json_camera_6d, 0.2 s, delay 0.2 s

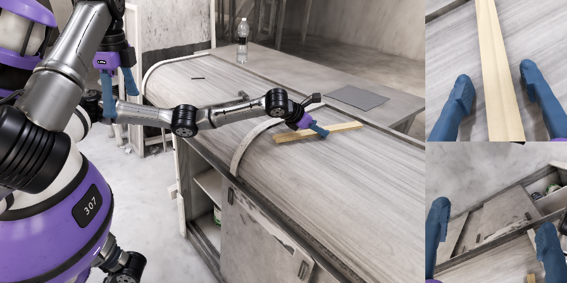R -209 -93 629, 0 83 56, 19 -55 81, 100. L 361 -47 939, 79 34 51, 29 53 -80, 56. Camera 1091, 0 -83 -56
{"right": {"position": [-0.209, -0.093, 0.629], "rotation": [-0.982, -0.105, 0.157, 0.188, -0.550, 0.814], "gripper": 0.100}, "left": {"position": [0.361, -0.047, 0.939], "rotation": [0.540, -0.776, -0.326, 0.288, 0.533, -0.795], "gripper": 0.056}}

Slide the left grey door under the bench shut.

{"right": {"position": [-0.209, -0.093, 0.629], "rotation": [-0.982, -0.104, 0.157, 0.188, -0.550, 0.814], "gripper": 0.100}, "left": {"position": [0.329, -0.067, 0.901], "rotation": [0.512, -0.779, -0.362, 0.335, 0.569, -0.751], "gripper": 0.056}}
